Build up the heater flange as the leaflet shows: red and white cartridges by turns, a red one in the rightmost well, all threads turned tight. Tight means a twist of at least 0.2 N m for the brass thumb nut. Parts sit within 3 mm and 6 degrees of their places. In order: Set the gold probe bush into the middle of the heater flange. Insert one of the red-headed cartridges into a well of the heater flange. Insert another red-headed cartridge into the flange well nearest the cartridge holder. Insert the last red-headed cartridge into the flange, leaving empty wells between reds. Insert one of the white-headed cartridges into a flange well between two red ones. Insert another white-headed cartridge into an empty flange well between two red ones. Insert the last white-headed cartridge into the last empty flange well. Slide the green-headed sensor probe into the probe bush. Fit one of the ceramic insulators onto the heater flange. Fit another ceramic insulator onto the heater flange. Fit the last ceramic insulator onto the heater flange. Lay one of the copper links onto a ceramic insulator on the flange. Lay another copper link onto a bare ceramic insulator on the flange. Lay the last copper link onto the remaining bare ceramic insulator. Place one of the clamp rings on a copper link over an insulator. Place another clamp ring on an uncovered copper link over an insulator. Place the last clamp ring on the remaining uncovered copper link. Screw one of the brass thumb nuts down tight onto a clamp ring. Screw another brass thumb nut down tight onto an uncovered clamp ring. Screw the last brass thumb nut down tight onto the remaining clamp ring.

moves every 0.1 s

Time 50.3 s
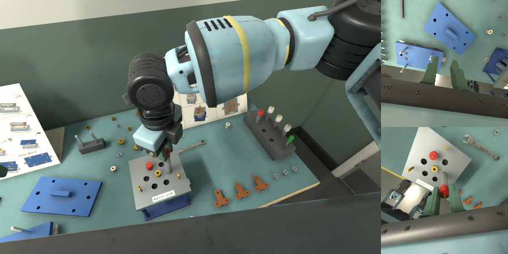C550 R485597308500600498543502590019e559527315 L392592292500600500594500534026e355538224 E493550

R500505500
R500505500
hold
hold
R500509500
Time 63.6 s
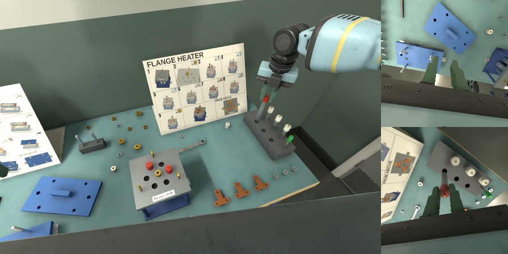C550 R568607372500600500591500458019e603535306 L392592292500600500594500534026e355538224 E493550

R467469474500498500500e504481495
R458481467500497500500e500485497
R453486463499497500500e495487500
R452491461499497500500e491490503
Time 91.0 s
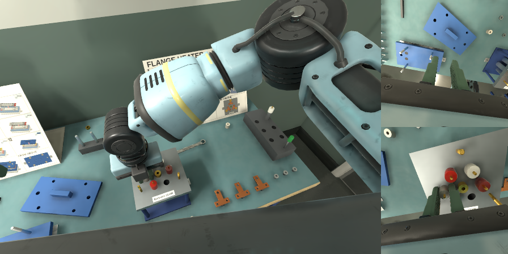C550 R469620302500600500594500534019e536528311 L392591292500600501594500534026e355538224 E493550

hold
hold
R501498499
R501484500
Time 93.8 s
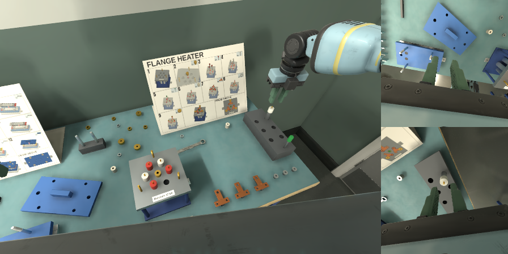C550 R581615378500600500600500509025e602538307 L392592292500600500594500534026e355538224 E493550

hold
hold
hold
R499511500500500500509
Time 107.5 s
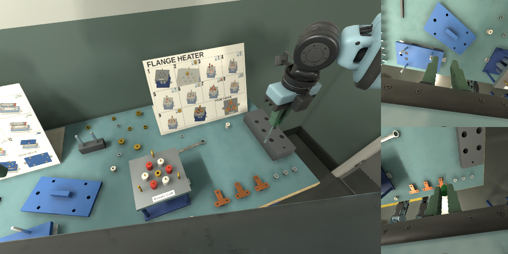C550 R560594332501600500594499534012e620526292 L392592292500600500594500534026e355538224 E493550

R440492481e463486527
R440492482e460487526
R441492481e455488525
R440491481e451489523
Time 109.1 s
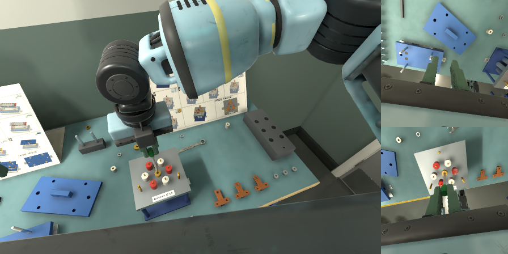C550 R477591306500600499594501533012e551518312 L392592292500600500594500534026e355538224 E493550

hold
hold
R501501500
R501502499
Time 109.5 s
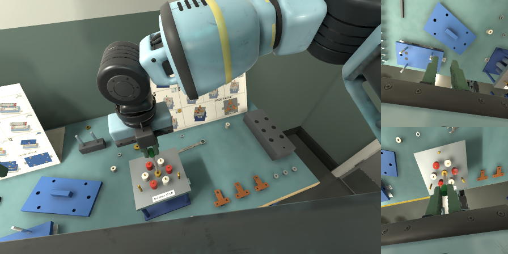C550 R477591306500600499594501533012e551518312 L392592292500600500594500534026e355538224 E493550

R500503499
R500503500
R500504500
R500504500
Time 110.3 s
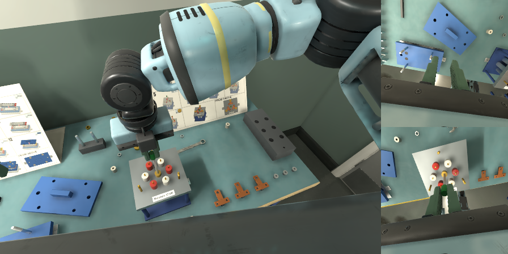C550 R477594306500600499594501533012e551520313 L392592292500600500594500534026e355538224 E493550

R500500500
hold
R500501500
R500506500
R500513500501500501500
R500518500
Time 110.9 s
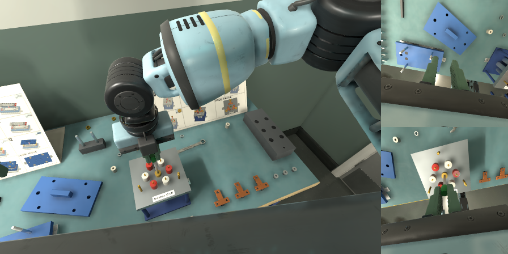C550 R477598306499600500594501533012e550521313 L392592292500600500594500534026e355538224 E493550

R500520500
R500522500
R500523500e495510501
R500523499e494509501
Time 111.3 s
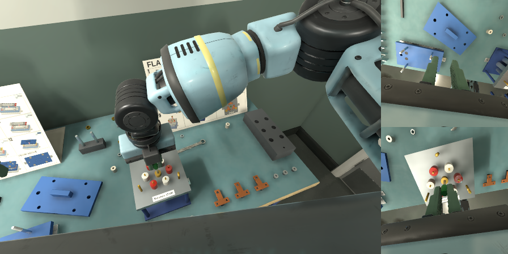C550 R477608306499600500594501533012e549526314 L392592292500600500594500534026e355538224 E493550

R500522500
R500520500
R500514500
hold
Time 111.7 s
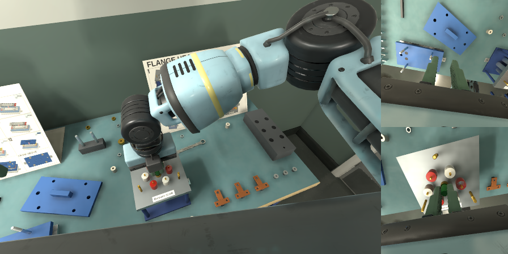C550 R477615305499600500594501533012e547531315 L392592292500600500594500534026e355538224 E493550

R500502500
hold
hold
R500502500500500500510
R500502500500500500509
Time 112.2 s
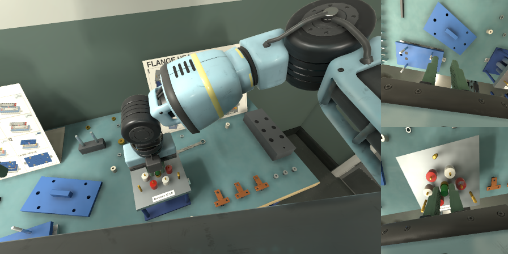C550 R477615305499600500594501533018e547531315 L392592292500600500594500534026e355538224 E493550

hold
hold
R501490501
R503473503
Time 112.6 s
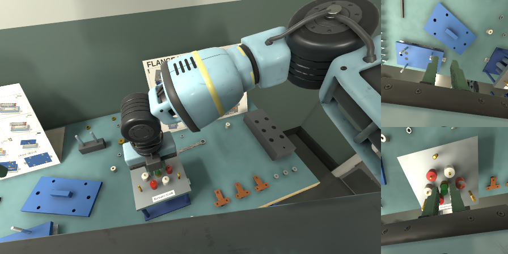C550 R477614305499600500594501533021e548530315 L392592292500600500594500534026e355538224 E493550

R511468511
R522476524e526485500
R533491536
R539505543500500499500
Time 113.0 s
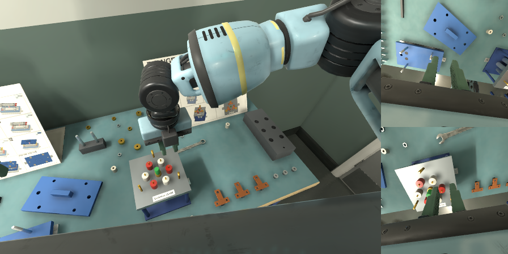C550 R486604316499600500594501533021e559525315 L392592292500600501594500534026e355538224 E493550

R541516544
R541518545
R541518545e529511499
R542518544e525511499
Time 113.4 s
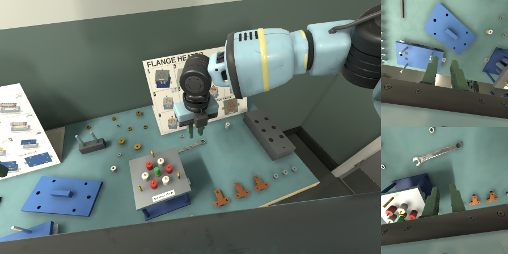C550 R506613338499600500594501533021e573531316 L392592292500600501594500534026e355538224 E493550

R541517544e521513499
R540518544
R540516545
R541519544500499499500
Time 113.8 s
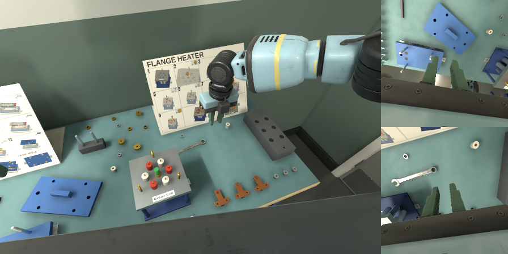C550 R522619355499600500594501533021e582537315 L392592292500600501594500534026e355538224 E493550

R540521543
R538524542e497520500
R532528536
R521531525
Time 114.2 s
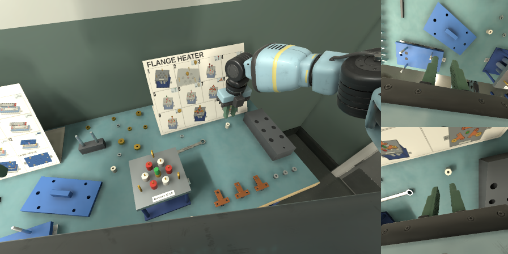C550 R540632374500600499594501534021e580547315 L392592292500600500594500534026e355538224 E493550

R511526513
R503512505
R500502501
hold
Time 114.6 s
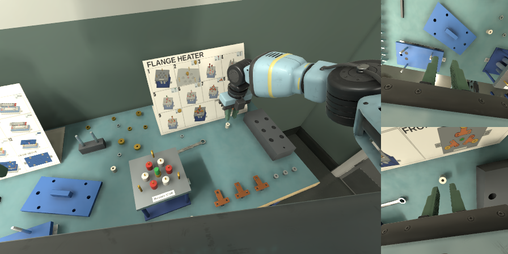C550 R542637376500600500594500534021e578553315 L392592292500600500594500534026e355538224 E493550

hold
hold
R497511501501500500515
R496521501
R497526500
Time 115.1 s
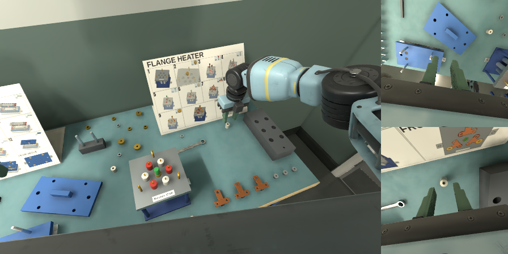C550 R541642376500600500594500534036e576556315 L392592292500600500594500534026e355538224 E493550

R499522501
R499516500
R500510500
R500505500
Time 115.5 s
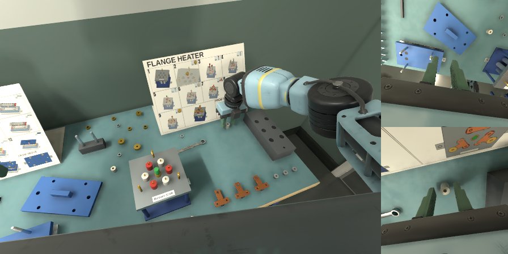C550 R540649376500600501594500534036e573562314 L392592292500600500594500534026e355538224 E493550

hold
hold
hold
R500500500500500500464
hold
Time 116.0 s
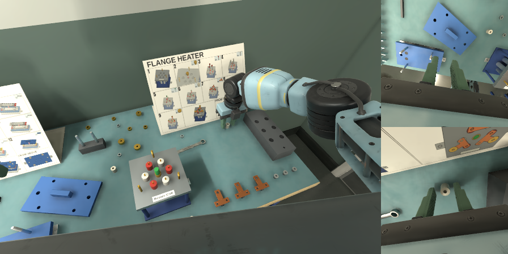C550 R540650376500600501594500534034e572562314 L392592292500600500594500534026e355538224 E493550

hold
hold
R500497500
R500482500e506485502
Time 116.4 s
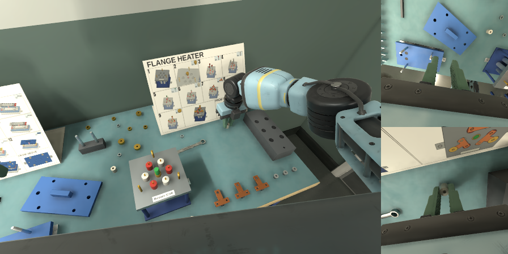C550 R540649376500600501594500534016e573562314 L392592292500600500594500534026e355538224 E493550

R499465499e512473503
R492452493e516465503
R482451484499500500500e514465502
R470456476e507468501
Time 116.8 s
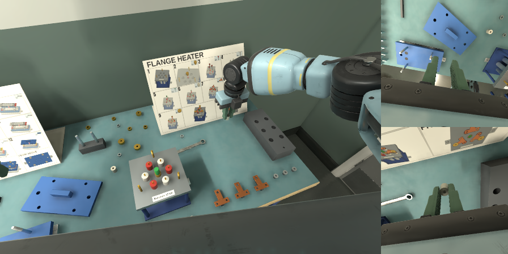C550 R536631373500600501594500534016e579548315 L392592292500600500594500534026e355538224 E493550

R461464469e500473501
R456472464e493477501
R453477462e487481501
R452480462e481484502
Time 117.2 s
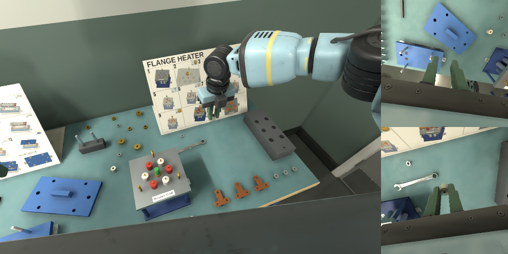C550 R518617358500600501594500534016e577537316 L392592292500600500594500534026e355538224 E493550

R452484461e477487502
R451485460e473488501
R450485460e469489500
R451487461499500501500e466491499
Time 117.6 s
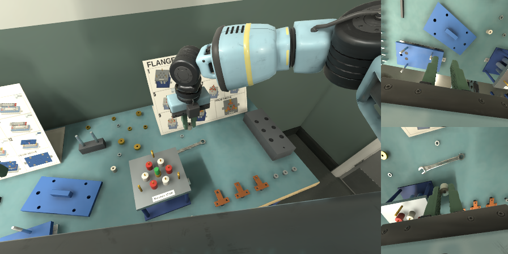C550 R496610341500600500594500534016e565531316 L392592292500600500594500534026e355538224 E493550

R451489460e464493498
R453491462e462494496
R458495466e464497495
R470499477
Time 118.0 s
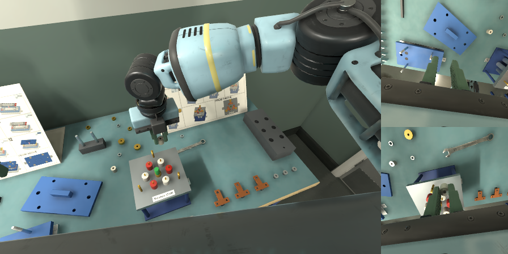C550 R476606324500600499594500534016e549528314 L392592292500600500594500534026e355538224 E493550

R483505486
R493505494
hold
hold
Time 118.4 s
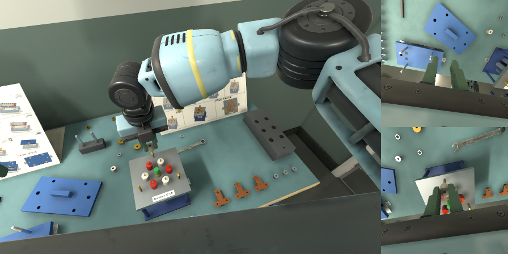C550 R472608320500600499594501534016e544530314 L392592292500600500594500534026e355538224 E493550

hold
R500501500
R500502500
R500503500
R501503500
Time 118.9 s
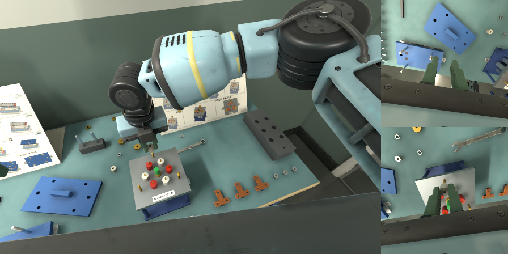C550 R472608320500600499594501534016e544530314 L392592292500600500594500534026e355538224 E493550

R500503500
R500503500
R500503500
R500502500
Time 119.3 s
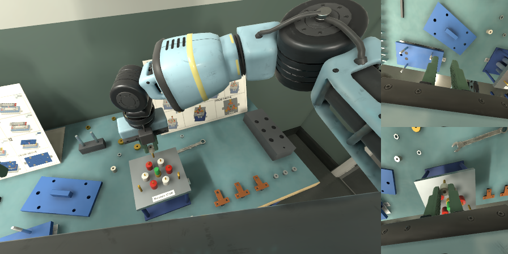C550 R472609320500600499594501534016e544531314 L392592292500600500594500534026e355538224 E493550

R500501500
hold
hold
R500509500
R500517500
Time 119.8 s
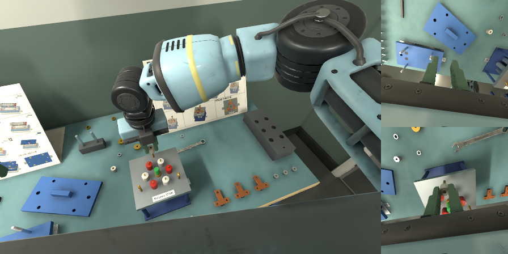C550 R472611320500600499594501534016e544532314 L392592292500600500594500534026e355538224 E493550

R500520500
R500517500
R500511500
R500504500
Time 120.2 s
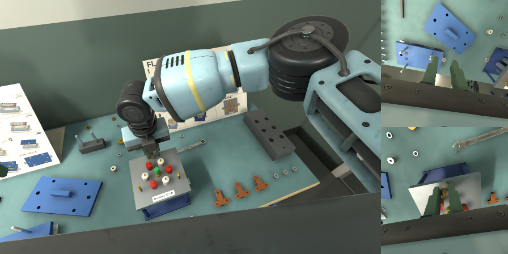C550 R472618320500600499594501534016e543536314 L392592292500600500594500534026e355538224 E493550

hold
hold
R500502500500500500510
R500502500500500500509
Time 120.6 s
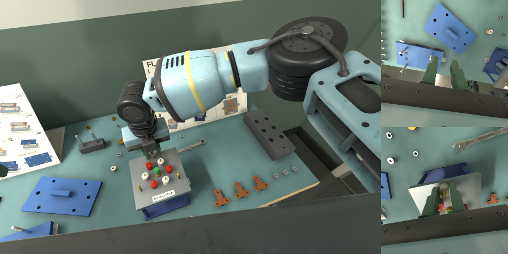C550 R472618320500600499594501534022e543536314 L392592292500600500594500534026e355538224 E493550

hold
hold
R500491499e500491499
R500477499
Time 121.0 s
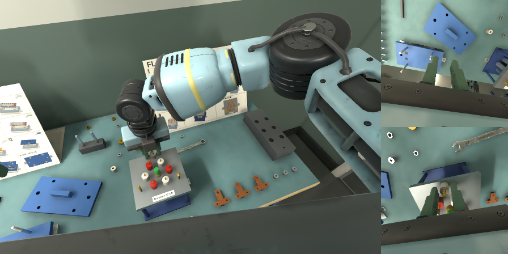C550 R472616320500600499594501534025e543535314 L392592292500600500594500534026e355538224 E493550

R500465500501500500500
R500458500
R500465500
R500482500
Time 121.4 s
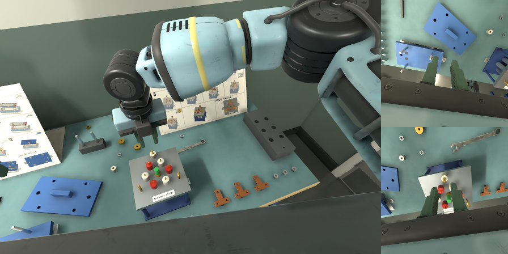C550 R472601320499600500594500534025e546527314 L392592292500600500594500534026e355538224 E493550

hold
hold
hold
B496501500
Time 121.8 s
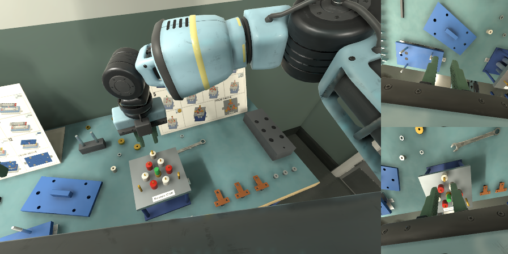C550 R472601320500600500594500534025e546526313 L392592292500600500594500534026e355538224 E493550

B486505500
B476508499
B475509499
B484506500
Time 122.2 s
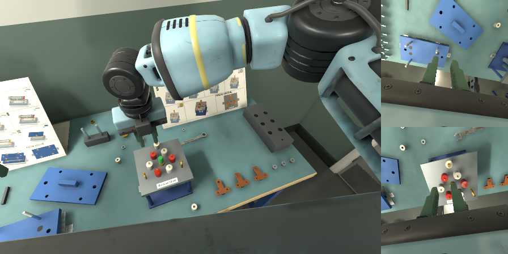C550 R472600320500600500594500534025e546526314 L392592292500600500594500534026e355538225 E493550

hold
hold
hold
hold
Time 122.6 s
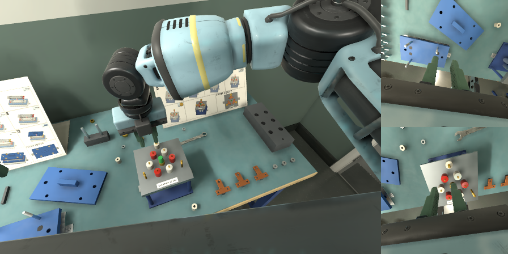C551 R472601320500600500594500534025e545526312 L392592291500600500594500534026e355538223 E493550

hold
hold
hold
hold
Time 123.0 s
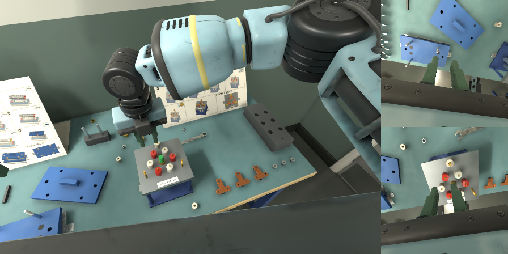C550 R472601320500600500594500534025e546526313 L392592292500600500594500534026e355538224 E493550

hold
R514505487500499500511
R528512475500497500500
R538516468500496500500
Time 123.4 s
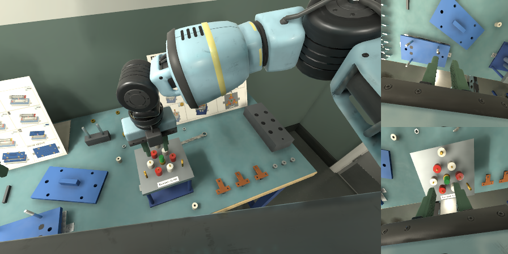C550 R480604313500600500593500537036e551526314 L392592292500600500594500534026e355538224 E493550

R542518464500495500500e531497502
R543521463500494500500e529498501
R541525464500494499500
R536534468499494499500
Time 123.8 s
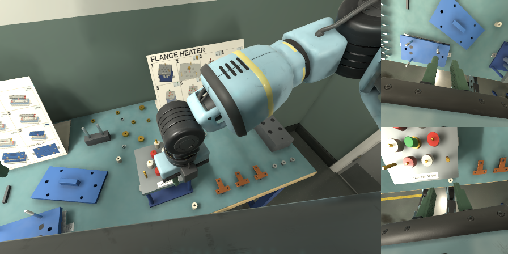C550 R498614297500600501589500545036e564526315 L392592292500600500594500534026e355538224 E493550

R530540474499494500500
R520541483499496500500
R510535491500497500500e496521503
R503520497
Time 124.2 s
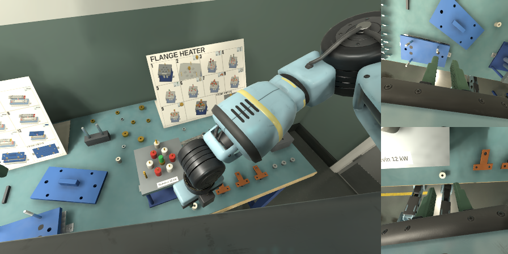C550 R505630290500600500587500550036e566535316 L392592292500600500594500534026e355538224 E493550

hold
hold
R500500500
R499503500
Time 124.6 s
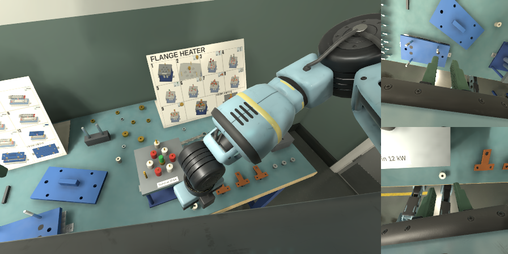C550 R505631290500600500587500550036e566536317 L392592292500600500594500534026e355538224 E493550

R497517502
R495531503
R496536502
R498533501
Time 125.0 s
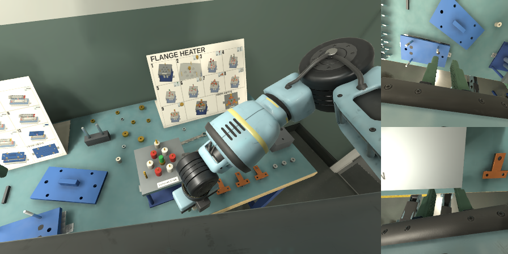C550 R504644291500600500587500550036e563545317 L392592292500600500594500534026e355538224 E493550

R500524500e493515498
R501515500
R500507500500500500500
hold
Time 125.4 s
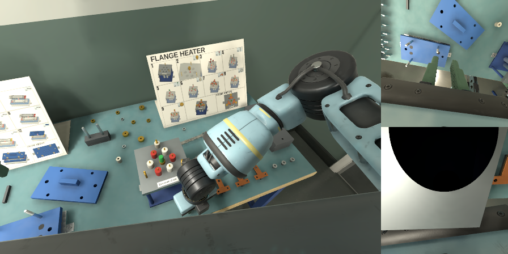C550 R504650292500600500587500550036e561550317 L392592292500600500594500534026e355538224 E493550

hold
hold
R500500500
R500500500500500500464
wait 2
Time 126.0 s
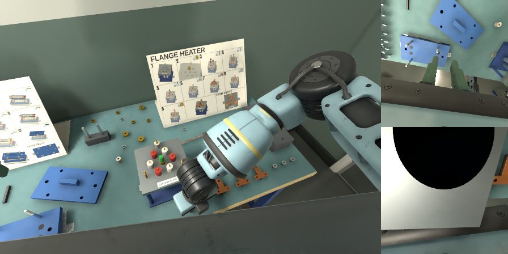C550 R504650292500600500587500550025e561550317 L392592292500600500594500534026e355538224 E493550

hold
hold
hold
R500492500
R500478500
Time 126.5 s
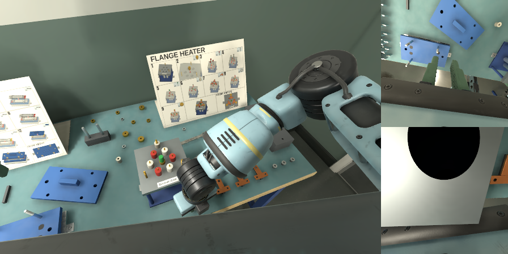C550 R504649291500600500587500550017e561549317 L392592292500600500594500534026e355538224 E493550

R500463501500498500500
R499452501500493500500
R498447503500486499500e506457498
R497447507499481499500e505457495
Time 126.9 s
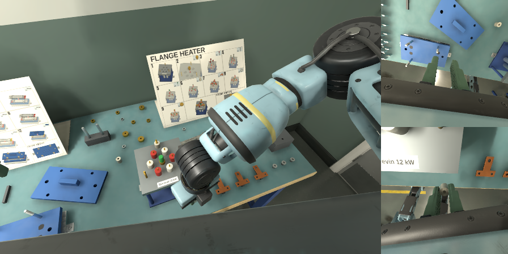C550 R503629292500600501581500559017e564535317 L392592292500600500594500534026e355538224 E493550

R494448513499478499500
R490451522500476499500
R487461530500477500500
R484474535500481500500
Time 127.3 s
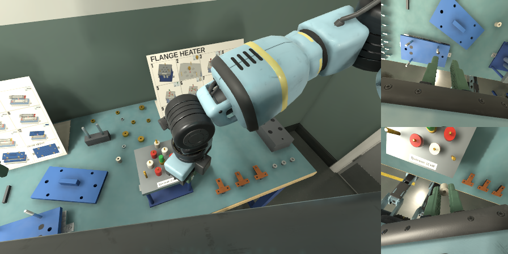C550 R499608301500600500556500583017e568522314 L392592292500600500594500534026e355538224 E493550

R485485533500486500500
R489494524500491500500
R494499514
R497501505501499500500
